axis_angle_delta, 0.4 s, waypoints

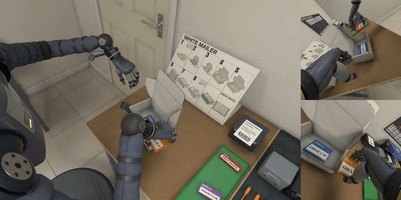R 481 -183 919, 0 1 -100, 100 -4 0, 63, tips 15 6 125, 21 84 125, 4 84 125, -13 84 122, -28 80 109. L 525 143 934, 6 -20 -98, -28 94 -21, 40, tips 15 -19 125, 21 -74 125, 4 -74 125, -13 -75 122, -27 -77 109. Base. Camera 245 -478 1569, 37 55 -75, 84 -55 1

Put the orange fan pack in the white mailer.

right position: 0.7 9.3 -0.3; rotation: 0.09 0.18 -0.98 1.0; gripper: 4.8; thumb: -0.1 1.8 -0.1; index: 0.0 -0.9 -0.1; middle: 0.0 -0.7 -0.1; ring: 0.0 -0.2 0.0; little: 0.0 0.0 0.0
left gripper: 4.0; thumb: 0.0 0.0 -0.1; index: 0.0 0.0 0.0; middle: 0.0 0.0 0.0; ring: 0.0 0.0 0.0; little: 0.0 0.0 0.0
base: 0.0 0.0 0.0
